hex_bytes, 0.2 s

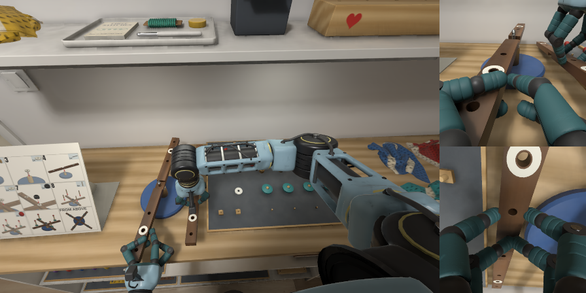R -89 559 305, -3 99 13, -98 0 -20, 23, tips 18 -20 131, 19 19 130, -19 5 125, -19 -5 126. L -197 554 186, -7 4 100, 100 0 7, 0, tips 1 0 132, 19 -13 105, -19 -13 106, -19 13 105. Base. Head -24 46. Camera 626, 0 72 70, 100 0 0

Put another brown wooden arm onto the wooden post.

8077FE84180C7CE7FEED6800800800800800800800800800800800800800800800800800800FFC800800800800800800800800800800800800800800800800800
